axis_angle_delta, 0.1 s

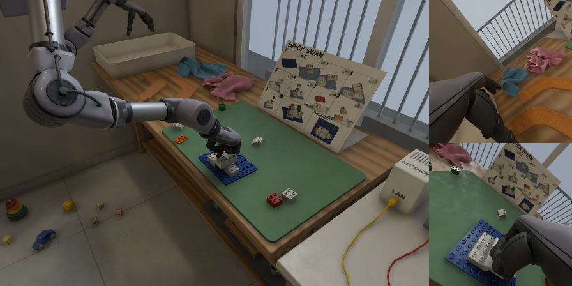R 338 -475 54, -1 0 -100, 100 -1 -1, 0, tips 30 47 86, 19 30 116, 5 44 74, -11 40 66, -27 38 60. L 415 279 262, 0 0 -100, -100 0 0, 96, tips 15 12 123, 26 -105 124, 5 -106 125, -16 -106 122, -40 -102 103. Base. Camera -88 -1041 631, 46 66 -60, 82 -57 -1

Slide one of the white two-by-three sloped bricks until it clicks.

right position: 0.0 0.1 -0.2; rotation: -0.14 -0.98 -0.13 0.3; thumb: -0.7 -0.2 -0.4; index: 0.4 4.4 1.3; middle: 0.0 0.0 0.1; ring: 0.0 0.0 0.0; little: 0.1 0.0 0.1
left position: -0.1 0.1 0.0; rotation: 0.61 0.79 0.00 0.1; thumb: 0.0 0.0 0.0; index: 0.0 0.0 0.0; middle: 0.0 0.0 0.0; little: 0.0 0.0 0.0
base: 0.0 0.0 0.0
